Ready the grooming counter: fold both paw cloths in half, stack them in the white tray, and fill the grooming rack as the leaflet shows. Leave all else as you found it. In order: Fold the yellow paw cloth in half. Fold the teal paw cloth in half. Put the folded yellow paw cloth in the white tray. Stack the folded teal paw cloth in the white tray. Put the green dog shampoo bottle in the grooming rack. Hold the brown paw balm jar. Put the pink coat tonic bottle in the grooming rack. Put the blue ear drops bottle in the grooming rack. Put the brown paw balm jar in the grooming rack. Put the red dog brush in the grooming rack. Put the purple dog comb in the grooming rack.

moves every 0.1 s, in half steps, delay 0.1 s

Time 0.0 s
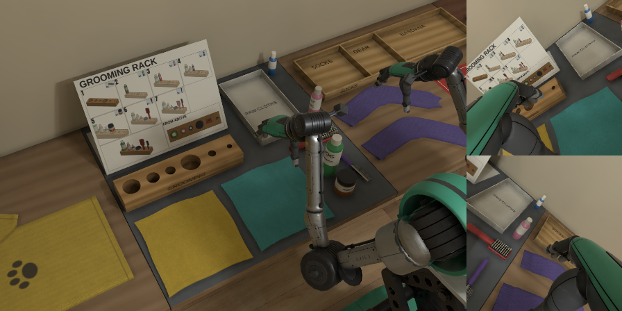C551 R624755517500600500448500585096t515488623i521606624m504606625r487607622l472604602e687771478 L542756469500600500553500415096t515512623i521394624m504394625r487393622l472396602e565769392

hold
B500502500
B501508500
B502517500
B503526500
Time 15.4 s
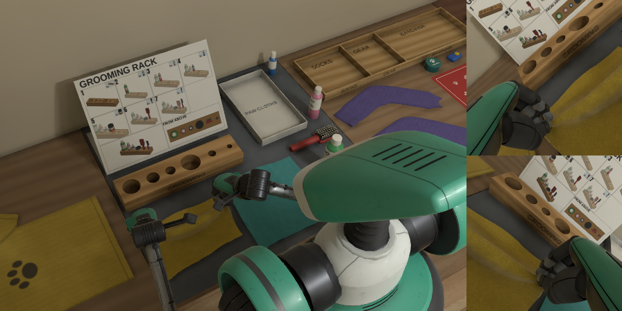C551 R505797452495600498441499581000t517550620i521559627m502554625r488549622l472552609e604776432 L459798427504600503537501407000t516453621i522442625m503445624r488450622l472448609e493779328

R488458519e482480531 L488460519
R487462520e485472542 L487464520
R487466525 L485466524
R485468528 L483468527
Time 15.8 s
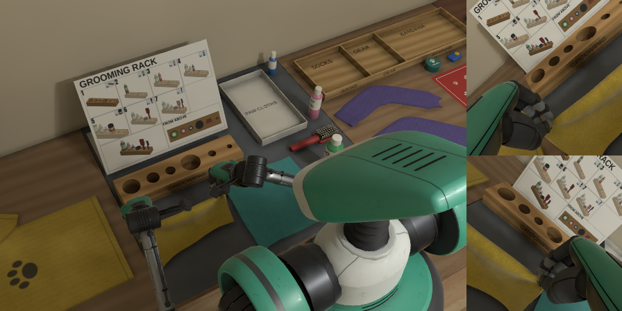C551 R502788457496600498441499581000t517550620i521559627m502554625r488549622l472552609e599771440 L456789432504600503537501407000t516453621i522442625m503445624r488450622l472448609e487778336

R482470531e481474528 L482470529
R479474532e485466537 L482472531
R481476533 L481476533
R481480533 L481480535
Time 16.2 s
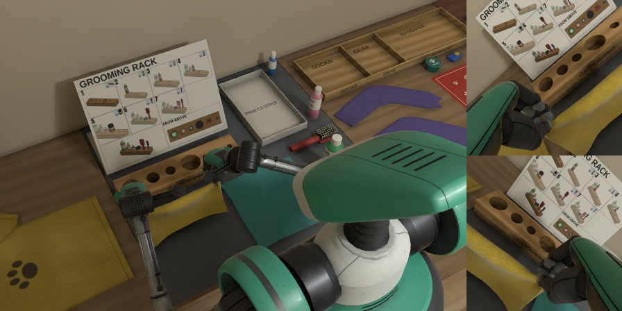C551 R498783463496600498441499581000t517550620i521559627m502554625r488549622l472552609e595765445 L452783438504600503537501407000t516453621i522442625m503445624r488450622l472448609e483776344

R482484531 L483484532
R483486527 L485486528
R486490522 L486490522
R490492519 L490494519
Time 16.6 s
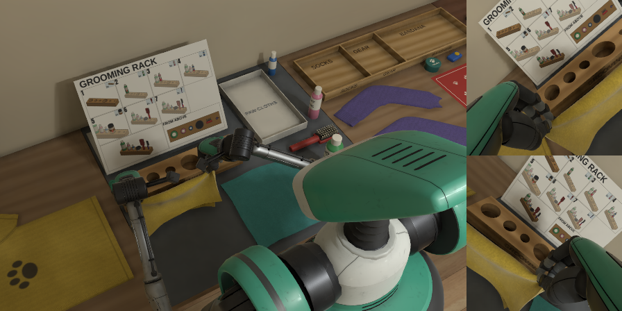C551 R495780468496600498441499581000t517550620i521559627m502554625r488549622l472552609e592763447 L449781444504600503537501407000t516453621i522442625m503445624r488450622l472448609e481774350

R494496515 L493496514
R495496509 L495496509
hold
R499498502 L500498500
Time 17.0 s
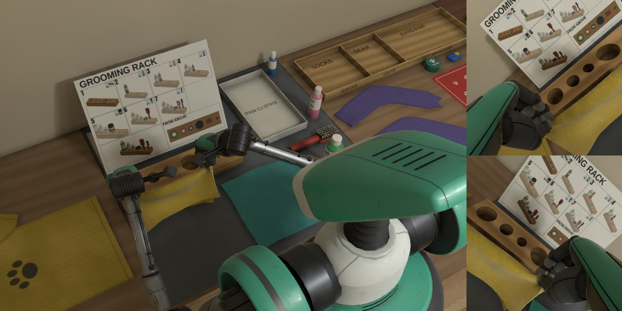C551 R493780471496600498441499581000t517550620i521559627m502554625r488549622l472552609e590761447 L448780446504600503537501407000t516453621i522442625m503445624r488450622l472448609e479772353

L500498500
hold
hold
hold
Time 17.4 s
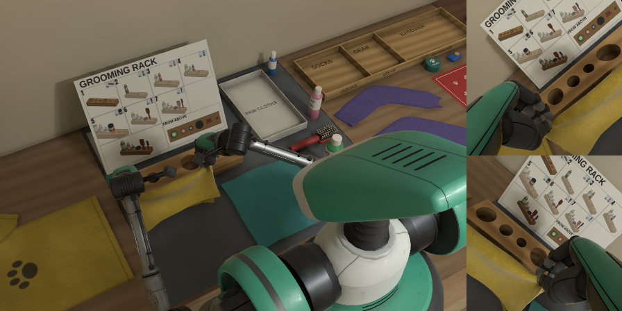C551 R493780471496600498441499581000t517550620i521559627m502554625r488549622l472552609e590761447 L448780446504600503537501407000t516453621i522442625m503445624r488450622l472448609e479772353

hold
hold
hold
hold
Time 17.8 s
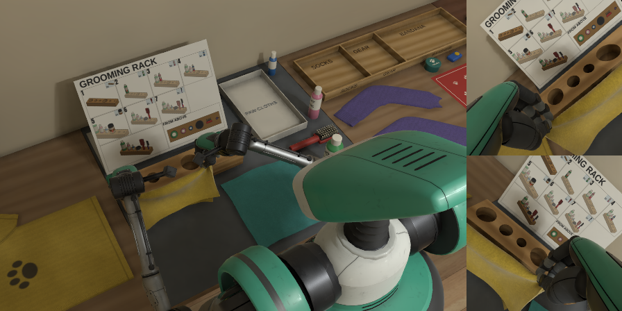C551 R493780471496600498441499581000t517550620i521559627m502554625r488549622l472552609e590761447 L448780446504600503537501407000t516453621i522442625m503445624r488450622l472448609e479772353

hold
hold
hold
hold
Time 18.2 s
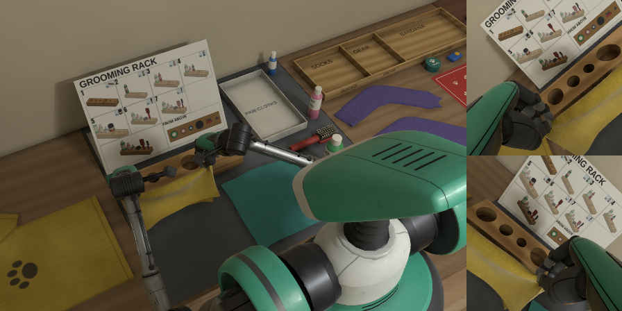C551 R493780471496600498441499581000t517550620i521559627m502554625r488549622l472552609e590761447 L448780446504600503537501407000t516453621i522442625m503445624r488450622l472448609e479772353

hold
hold
hold
hold
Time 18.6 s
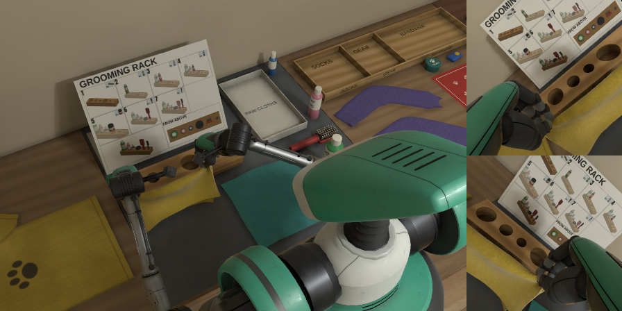C551 R493780471496600498441499581000t517550620i521559627m502554625r488549622l472552609e590761447 L448780446504600503537501407000t516453621i522442625m503445624r488450622l472448609e479772353

hold
hold
hold
hold
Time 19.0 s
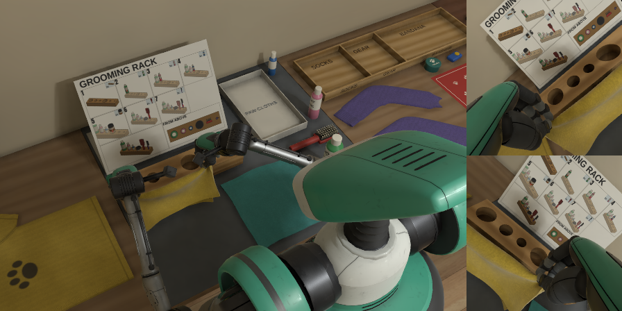C551 R493780471496600498441499581000t517550620i521559627m502554625r488549622l472552609e590761447 L448780446504600503537501407000t516453621i522442625m503445624r488450622l472448609e479772353

hold
R501504498 L501504498
R503508499502500501500 L499508497502500501500
R504514497 L500514496
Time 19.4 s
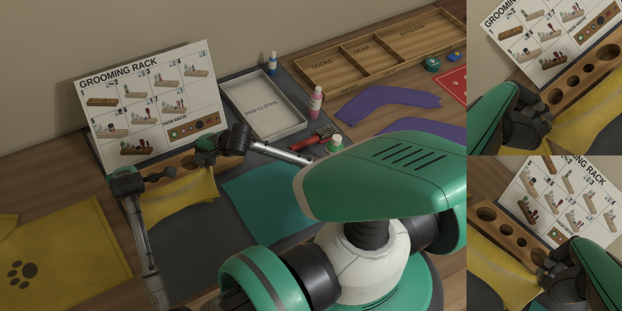C551 R493781471495600498441499581000t517550620i521559627m502554625r488549622l472552609e590762447 L448781446504600503537502407000t516453621i522442625m503445624r488450622l472448609e480773352

R506518497504500502500 L499518493504500502500
R508524493504500502500e521510499 L503522490504500502500
R510530489505500503500 L505526487505500503500
R512530486504500505500 L507528483504500505500
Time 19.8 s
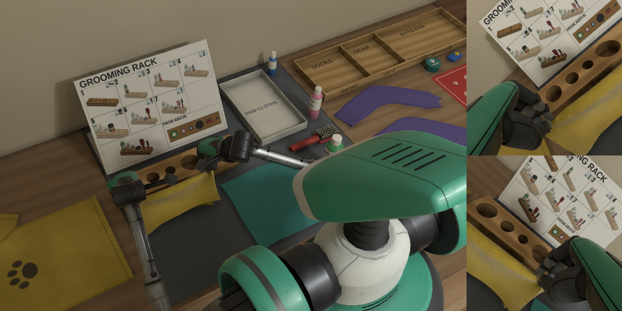C551 R494785470494600501441495581000t517550620i521559627m502554625r488549622l472552609e594764447 L448785444502600506537505407000t516453621i522442625m503445624r488450622l472448609e482775348

R514530482506500505500 L508528480506500505500
R514528478507500504500 L512526477507500504500
R515526476507500504500 L515524476507500504500m502512494
R516520474507500504500 L516522474507500504500
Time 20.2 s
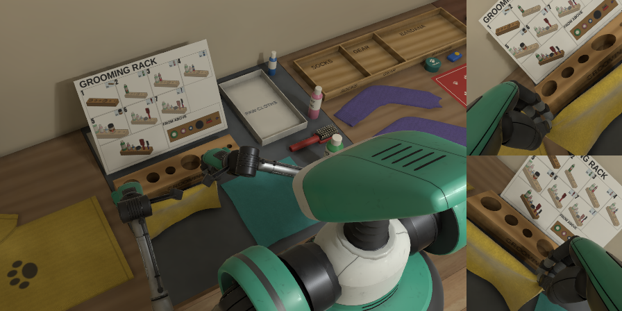C551 R497791466490599506441490580000t517550620i521559627m502554625r488549622l472552609e599767444 L450791440499599511537510407000t516453621i522442625m503445624r488450622l472448609e486778340

R517522473507500504500 L516522474507500504500
R517520473507500504500 L517522473507500504500t505467479
R517522473507500504500 L515522472506500505500
R516522474507500504500 L514522473506500505500i497525488
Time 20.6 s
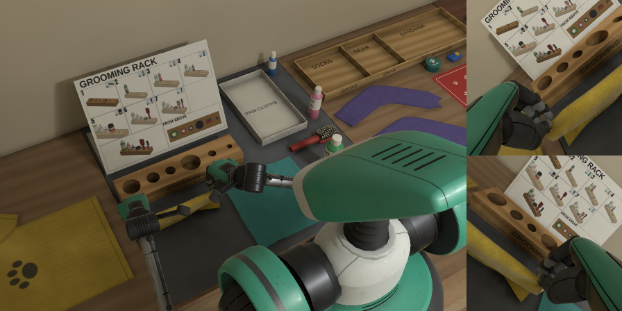C551 R500795461488599511442484580000t517550620i521560627m502554625r488549622l472552609e605771441 L454795435496599516536516408000t516453621i522442625m502445625r488450622l472448609e492779331

R515524476507500504500 L515524476507500504500
R515526476507500504500 L515526476507500504500
R515526476509500505500 L515524476509500505500
R515526476509500505500t504530480 L516524474509500505500
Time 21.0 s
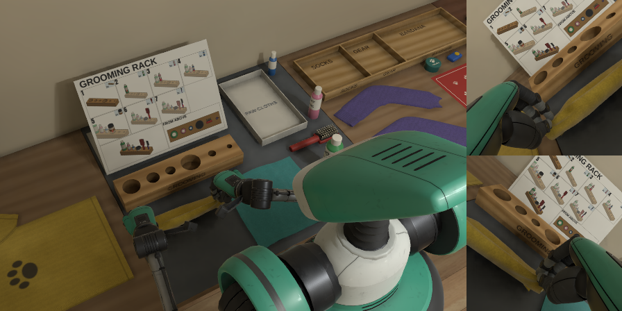C551 R503800456485597516442478579000t517550620i521560627m502554625r488549622l472552609e610773438 L456800430493598521536522409000t516453621i523442625m502445625r488450622l472448609e498780322

R516524474506500505500 L516524474507500504500e537498463
R516524474506500505500 L514526473506500505500
R516524474507500504500e521504491 L515524476506500505500
R516524474505500503500 L516524474505500503500
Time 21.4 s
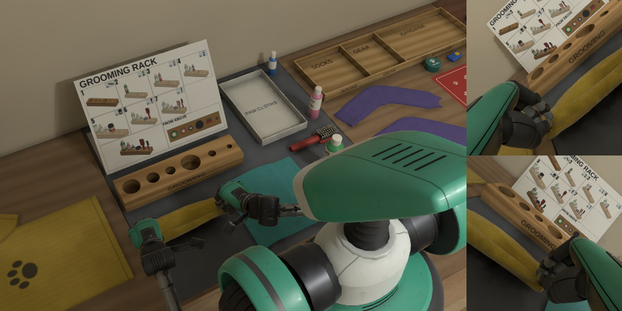C551 R506805451481596521443472577000t517550620i521560627m502554625r488549622l472552609e614775435 L459805425489596526535528410000t516453621i523442625m502445625r488450622l472448609e505779315

R516520474505500503500 L516522474505500503500
R516520474505500503500 L517522473505500503500
R515522472505500503500 L517522473505500503500
R514520473 L516520474505500503500
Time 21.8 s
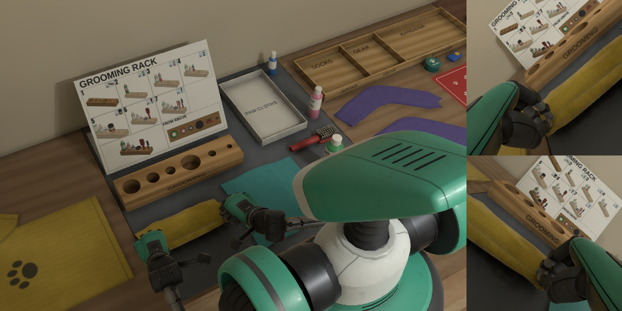C551 R509810446479595525444468576000t517551620i521560627m502554625r488549622l472552609e618776432 L463810420488595529534532412000t516453621i523442625m502445625r488450622l472448609e511777308

R514520473504500502500 L515518476
R513516480504500502500 L514516478504500502500
R512514481504500502500 L512514481
R507508486 L509510487502500501500
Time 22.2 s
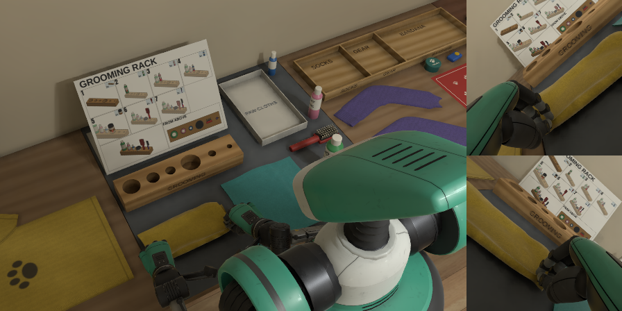C551 R512813442478594527444465575000t517551620i521560627m502554625r488549622l472552609e621777430 L466813416486594532534535412000t516453621i523442625m502445625r488450622l472448609e514774303

R505506491 L505506491
R502502496
hold
hold
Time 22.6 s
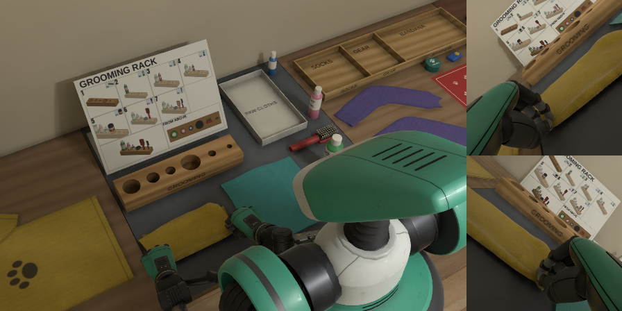C551 R513814441478594527444465575000t517551620i521560627m502554625r488549622l472552609e621777429 L466814415486594532534535413000t516453621i523442625m502445625r488450622l472448609e515774301

hold
R502500496 L504500497
R505500494 L505500496
R507500490 L505500491
R509502487 L506500488
R509502482 L508502484
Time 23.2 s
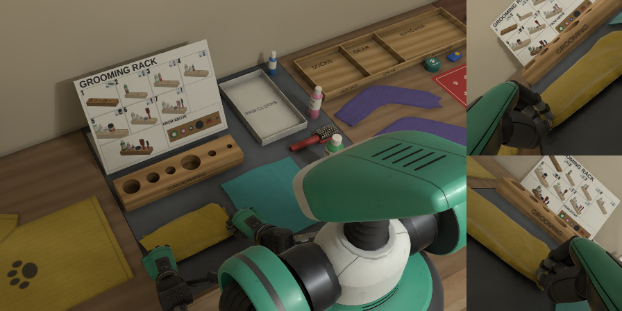C551 R514814439477594527444465575000t517551620i521560627m502554625r488549622l472552609e622778428 L467814414486594532534535412000t516453621i523442625m502445625r488450622l472448609e516773300

R512502481 L510502485
R511502483l500499500e507500499 L510502485
R508502484 L509502487
R506500488 L506502489
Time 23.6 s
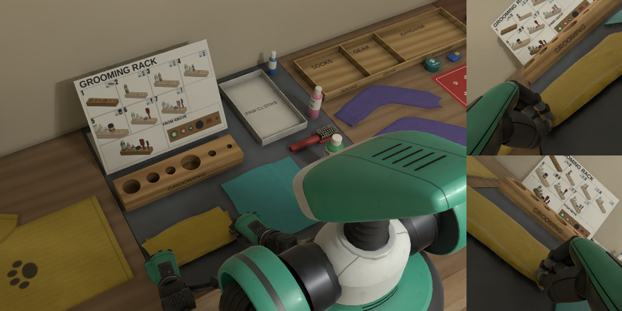C551 R516815436478594527444465575000t517551620i521560627m502554625r488549622l472551609e624778427 L469814411486594532534535413000t516453621i523442625m502445625r488450622l472448609e518771297

R505500491 L504500493
hold
R501500498
hold
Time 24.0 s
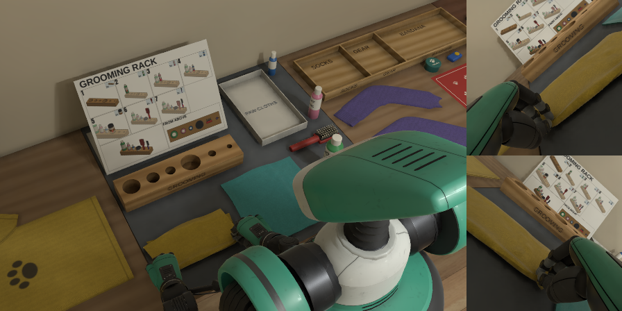C551 R517815434478594527444465575000t517551620i521560627m502554625r488549622l472551609e624778427 L470815409486594532534535413000t516453621i523442625m502445625r488450622l472448609e518770296

hold
Rt503525484i499474488m503490495r500502500l500502500 Lt504472483i497522490m502511495r500499500l500499500
Rt501507496i500486494m502498498r499508500l499508500 Lt502489494i497511496m502502498r499493500l499494500
Rt499485503i500501498m501508500r500512500l499515501 Lt500512502i499497499m502492500r499485501l500486500
Rt498476504i500506498m500511500r500515500l499515500 Lt501520503i501493500m501489500r500488500l500488500
Rt497474505i499507499m500512501r500511500l501510500 Lt499523504i501492500m501489500r501491500l500492500
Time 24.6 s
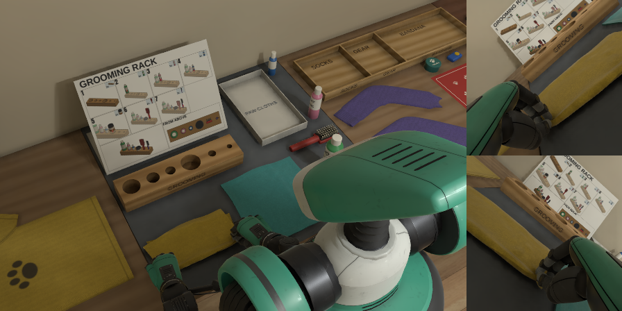C551 R517815434478594527444465575000t517546621i521559625m504558625r487558622l471561610e624778427 L470815409486594532534535412001t516456621i521441625m504441625r487440622l472439609e518770296

Rt498483503m500507501l501505499 Lt499515502m500494500r501495499l501494500
Rt499495501i500502500m500502500 Lt500505501i500498500m500499500r500497500
Rt500501500m500499500r500501500 Lt500499500
Lt500499500l500499500
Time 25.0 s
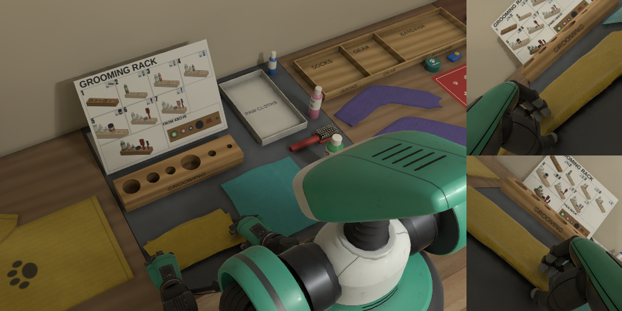C551 R517815434478594527444465575026t515526625i521566625m504567625r487566622l472568609e624778427 L470814409486594532534535412026t515474624i521433625m504433625r488433622l473431609e518770296

hold
hold
R501492498t500499500i500501501m500501500r500501500l500501500 L501492498t500501500m500499500r500499500l500499500
R501482498t500497500i500503501m500503500r500503500l500503500 L502482496t500503500i500497500m500497500r500497500l500497500
R501468498 L502470496
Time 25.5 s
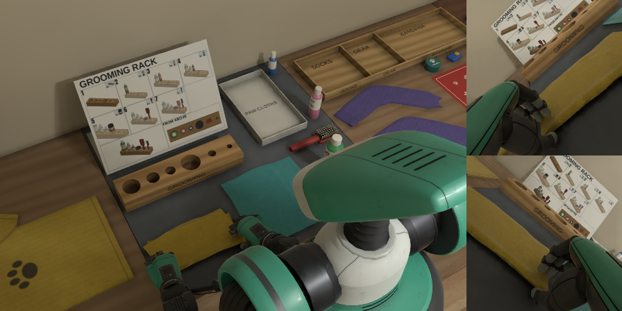C551 R517814434478594527444465575025t515527624i521567625m504567625r487567622l472569609e624778427 L470814409486594532534535413025t515473624i521433625m504433625r487433622l473431609e519770296

R503458499i500502500 L504460497t500503500m500497500r500497500
R504454505496500498500t500498500i500502500m500502500r500502500l500503500 L504452505496500498500t500502500i500498500m500498500r500498500l500498500
R508452511493500496500e498492517 L508452511493500496500t500503500i500498500m500497500r500497500l500497500
R510456516489500494500t500498500i500503500m500503500r500503500l500503500 L510456519489500494500i500498500
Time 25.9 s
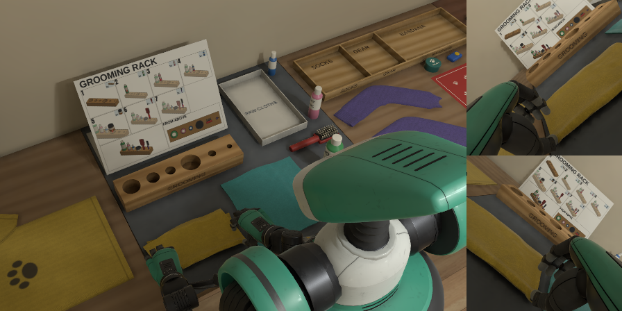C551 R518804435479594525444467576032t515523624i521570626m504570625r487571622l472573609e624777428 L471804410487595530534533412032t515477624i521429625m504429625r487429622l473427609e518770297

R512464520489500492500i500502500m500502500r500502500 L514464521489500492500i500498500
R511476517490500493500t500498500 L510474519490500493500
R507482513493500496500 L507482513493500496500
R503492506496500498500
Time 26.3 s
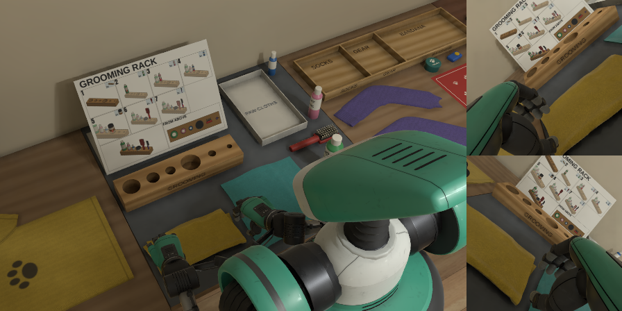C551 R520799438483597518443475578035t515522624i521572626m504572626r487573622l472575609e624776431 L473799413491597523535525410036t515478624i521428625m504428625r487427622l473426609e515774303

R501496503498500499500 L502496501498500499500
hold
hold
R508500506 L508500506498502499500
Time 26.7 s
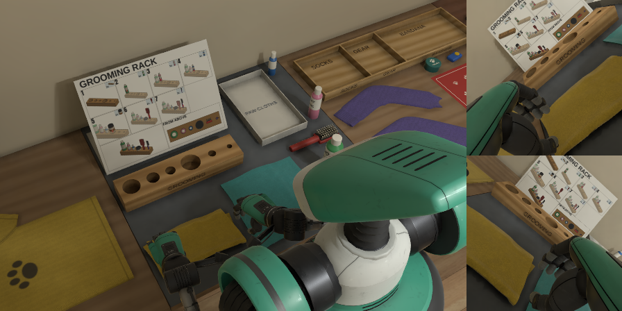C551 R520798438483597518443476578036t515521624i521572626m504572626r487573622l472575609e624776432 L473798413492597523536524410036t515478624i521428625m504428625r487427622l473426609e515775303

R519500512499502497500 L518498514
R533500524497504496500 L531498523496504498500
R542498531496506495500 L542498531495504497500
R551498540495506493500e544476519 L554498539493506496500
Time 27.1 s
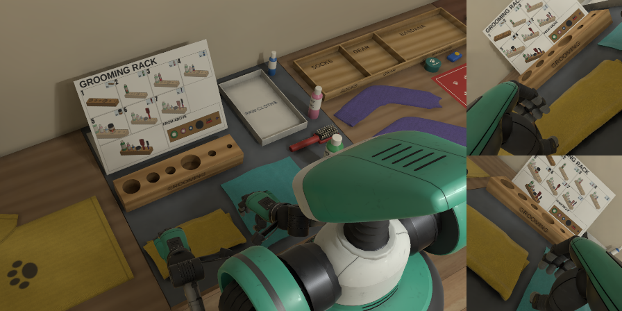C551 R526798442486598516444478580036t515521624i521572626m504572626r487573622l472575609e629774433 L479798417494598520534521408036t515478624i521428625m504428625r487427622l473426609e515777308

R557500546495506493500 L559498547493506496500
R562498550495508493500 L562498550493508496500
R563500549495508493500 L562498550492508494500e481520553
R560498549495506493500 L560496549492508494500
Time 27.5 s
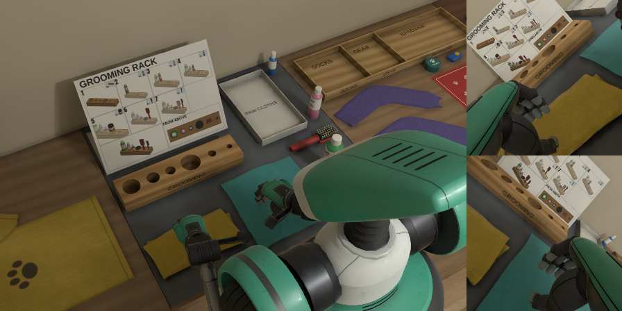C551 R536798451491599514447483583036t515521624i521572626m504572626r487573622l472575609e637769436 L490798426497599516530516406036t515478624i521428625m504428625r487427622l473426609e516780316

R557500550495506493500 L557498550493506496500e472514558
R555500551494506495500 L560498554493506496500e473510560
R555502551494506495500 L560500554493506496500e467506564
R554500553494506495500 L559498556494508495500e464502569
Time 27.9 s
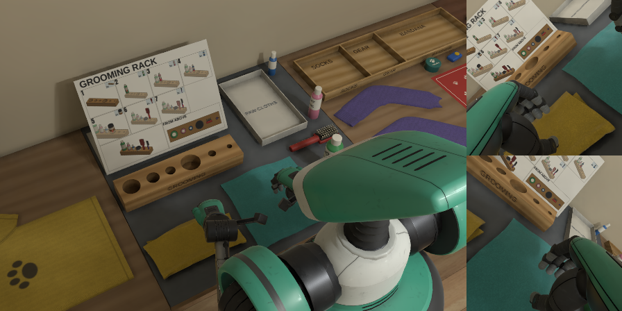C551 R548798461495599510450489586036t515521624i521572626m504572626r487573622l472575609e647762439 L502798436500599511526510404036t515478624i521428625m504428625r487427622l473425609e510783327

R551500554494506495500 L557500555494506495500e461500570
R548502555494506495500 L554504556496506495500e472496571
R544510554494504495500i500501500m500501500r500501500l500501500 L552510556495506497500t500501500m500499500r500499500l500499500e474492568
R538528549495504497500 L545526553495506497500e469488558
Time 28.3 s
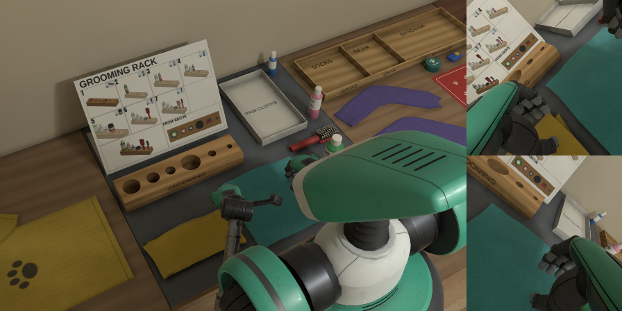C551 R558799472500600506453495588036t515521624i521572626m504572626r487573622l472575609e656752441 L513799448504600506522505403036t515478624i521428625m504428625r487427622l473425609e503783342

R530544543496504498500t500499500 L537544546i500499500e477488544
R523550534496502498500 L528554537496502498500e482492531
R516546529 L521548529e484492526
R511536522 L512536520498502499500
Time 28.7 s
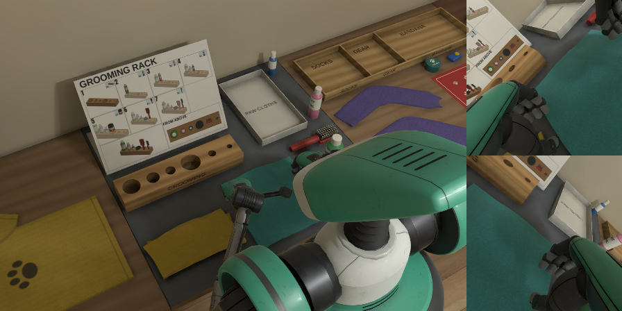C551 R564809481502600502454499589037t514521624i521573626m504573626r487573622l472575609e659749441 L521808458504600502520501402037t515479624i521427625m504427625r487426622l473425609e498781354

R506524514500502500500 L509524514
L505512507
R501504503
R500500500
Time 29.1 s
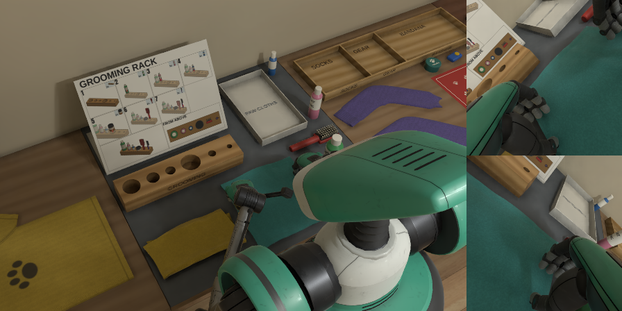C551 R565812483502600502455499589038t514521624i521573626m504573626r487573622l472575609e658750441 L522812460505600502519501402037t515479624i521427625m504427625r487426622l473425609e498780355

hold
L500500500
R500508500 L500508500
R500518500 L500516500
R498522499 L498522499
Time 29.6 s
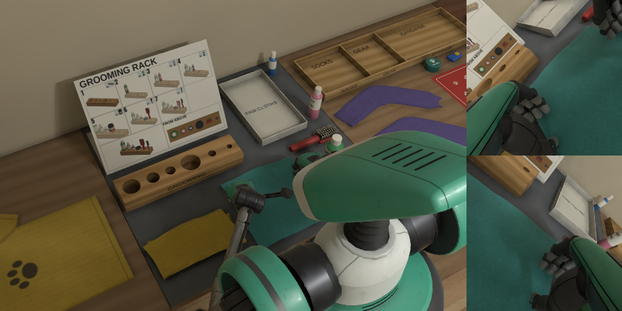C551 R565813483502600502455499589038t514521624i521573626m504573626r487573622l472575609e658750441 L522812460505600502519501402037t515479624i521427625m504427625r487426622l473425609e498781355

R500520500 L497522501
R500516500 L497516501
R500512500 L500510500
Rt501500500 L500510500
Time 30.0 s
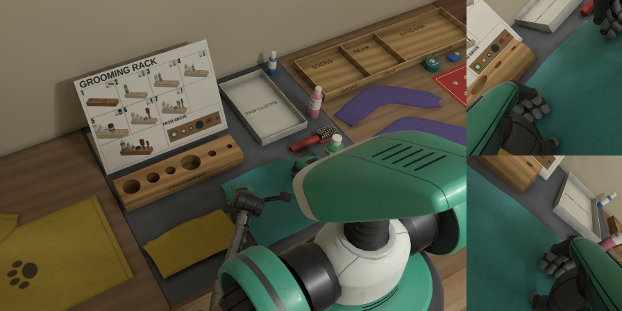C551 R565816483501600502455498589038t514520624i521573626m504573625r487573622l472575609e657752440 L522816460505600502519501402038t515480624i521427625m504427625r487426622l473425609e498781354

L500508500
R500508500 Lm500499501
Ri500501499m501501500
R500506500 Lt501500500
hold
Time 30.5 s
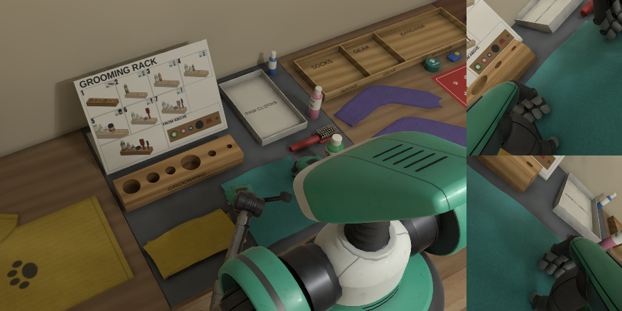C551 R565816483501600502455498589038t514520624i521573625m504573625r487573622l472575609e657752440 L522816460505600503519502402038t515480624i521427625m504427625r487426622l473425609e499781354

Lt501500501
Rt502500500
hold
Ri501500501 Lm501498501
R500506500t501502500m500498500r500496500l500497500 L500508500t501496500i500503500m500502501r500503500l500502500
Rt501504500i500497500m500495500r500495500l500495500 Lt501492499m500501500r500506500l500506500
Rt500507500i500495500r500494500l500495500 L500506500t502476493i500512497m500506498r500506500
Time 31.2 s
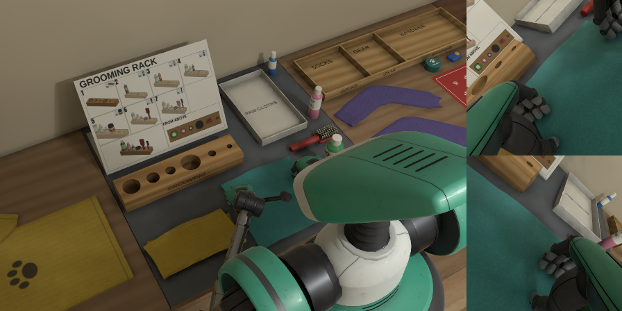C551 R565816483502600502455499589038t515520624i521573625m504573625r487572622l472574609e657752440 L522816460505600502519501402037t515479625i521428625m504428626r487428622l472426609e499781354

R500506500498500499500t500505500m500495500r500494500l501495500 L500506500498500499500t504460484i499520494m500511496r500505500l500505500
Rt501500500i500493500m500493500r500494500l501495500 L500506500t505456479i499522492m500514495l500503500
Rt501500500i500489500m500490500r500494500l500495500 L500504500t504473486i499516495m500512497r500503500l500503500
Rt502519496i499492498m500496498r500499500l500497500 Lt503485493i500513496m501509498r500504500l500504500
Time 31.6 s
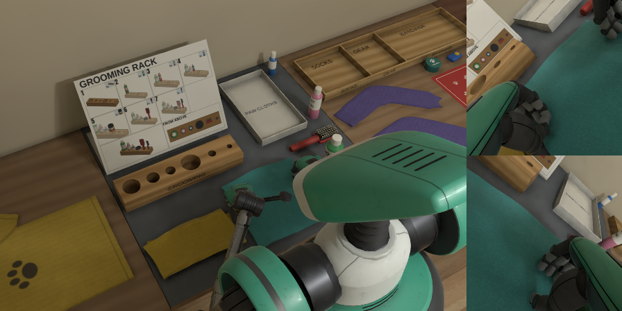C551 R565816484502600502455499589034t514520625i521569626m504568626r487564622l473567609e657752440 L522817460505600502519501402000t517447614i520441622m504438622r487433622l472432609e499781354

R500500500500500500500t504537488i499484494m500492496r500499500l500498500 L500500500t499522510i501493503m500494504r500503500l500502500
Rt506549478i499478490m500489494r500498500l500497500 Lt499519509i501498502m500498504r500506499l500505500
Rt505535482m500490496 Li500498502
Rt504526486m500492498r500497500l500497500 Lt499507503i500500502m500501502
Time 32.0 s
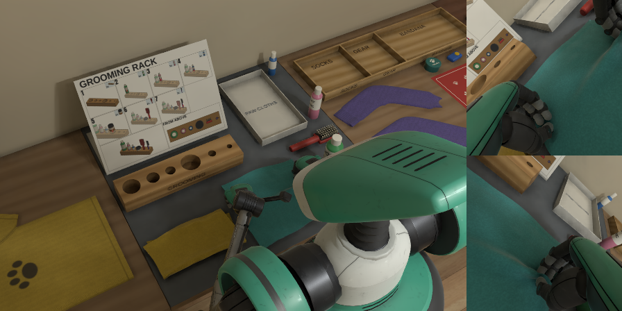C551 R565816484502600502455499589001t516543619i521559623m504559622r487562622l472564609e657752440 L521816460505600502519501402006t516461622i521440624m504440624r487438622l472436610e499781354

Rt504526485i498481493m500492498r500497500l500497500 Lt500497499i500499500m500499500r500504500l500503500
Rt504527485r500496500l500496500 Lt502479492i500508497m500504499l500503500
Rt503525486m501492498r500496500l500496500 Lt504468484i500515494m500507497r500503500l500503500
Rt504522488i501482493r500496500l500496500 Lt502478490i500511496m500506498
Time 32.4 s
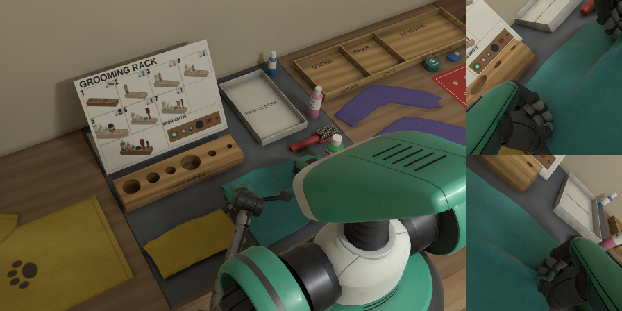C551 R565816484502600502455499589000t515544620i519560624m504558623r487558622l472560609e657752440 L521816460505600502519501402000t516453620i521443624m504442624r487442621l472440610e499781354

Rt503518492i502484495m501493499 Lt501492496i499507497m500503499
Rt502513495i501487496m500495499l500498500 Lt500518506i499498501m500496502r500497500l500497500
Rt501509497i500489497m500496499r500498499l500498500 Li499497502m500495503
Rt500506499i500491498m500497499 Lt500515505m500495503
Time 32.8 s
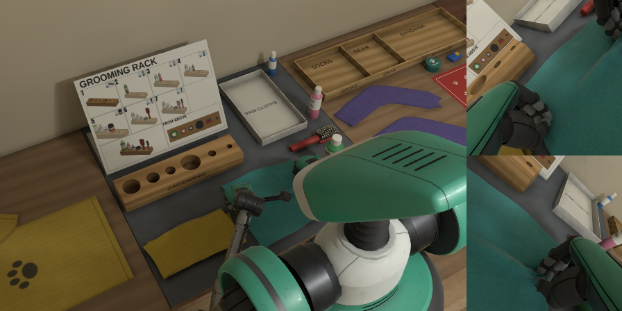C551 R565816484502600502455499589000t516543621i521559625m504557625r487554622l472556609e657752440 L522816460505600502519501402001t515459622i521442624m504443624r487441621l472439609e499781354

Rt500501501i500494499m500498500r500498500l501498500 L500500500t500508502m500495503
Rt499499501i500495499 L500496500t499506502m500495503e489496503
Rr500498500l500498500 L502492501t499511501i500492501m500489502r500495500l500495500
Rt499499500 L504488502t500514501i500488501m500485502r500492500l500492500
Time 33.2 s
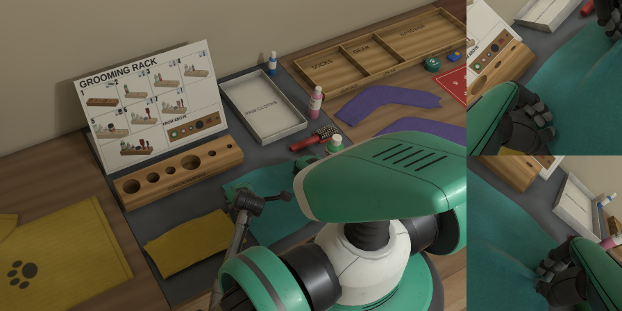C551 R565816484502600502455499589002t516540623i521558626m504556625r487552622l473554609e657752440 L522815460505600502520501402013t515467625i521439626m504439626r487439621l472437610e497780355

Rt499499500i500497499l500499500 L506490501t500507500i500495500m500491500r500496500l500496500
Rt499499501 L509494500t500506499i500495499m500494499r500494500l500493500
Rt499499501 Lt500500499i500500499m500501498r500497500l500497500
L504502500t500505500i500493500m500497499r500492500l501492500
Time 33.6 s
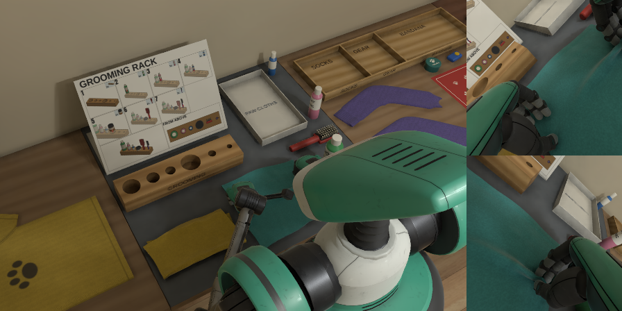C551 R565816484502600502455499589003t516538624i521557625m504556625r487552622l472553609e657752440 L523814460505600502519501402031t515476624i521431625m504429626r487432621l472429610e498780355

Rr500499500 L500504500t500510500i500489500m500492500r500488500l501489500
Rl500499500 L500506500t500514500i500486500m500488500r500486500l501488500
Rt500499500
L500502500t500506500l500495499
